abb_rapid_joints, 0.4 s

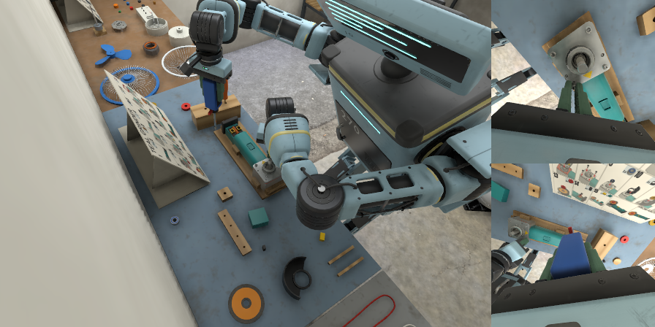R joints 126 54 -80 107 101 -106 15, 469 -280 278, 0 0 -100, 64 -77 0, 42. L joints 109 -8 -94 99 -97 88 -20, 322 -127 90, 0 0 -100, 80 -60 0, 8. Torso joints 419. Base. Camera 662 385 861, -25 -54 -81, -92 39 3
T_ROB_R: MoveAbsJ [125.7,53.8,-79.7,106.5,101.5,-106.0,15.0], vmax, fine, tool0;
T_ROB_R: g_MoveTo 41.8;
T_ROB_L: MoveAbsJ [108.7,-7.9,-93.7,98.6,-96.9,88.0,-19.7], vmax, fine, tool0;
T_ROB_L: g_MoveTo 7.9;
Set_torso [418.8];
Set_base [0.0,0.0,0.0];

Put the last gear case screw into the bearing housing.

T_ROB_R: MoveAbsJ [125.7,53.7,-79.6,106.5,101.6,-106.1,15.0], vmax, fine, tool0;
T_ROB_R: g_MoveTo 31.8;
T_ROB_L: MoveAbsJ [108.3,-8.0,-94.2,98.4,-97.3,87.7,-19.8], vmax, fine, tool0;
T_ROB_L: g_MoveTo 5.7;
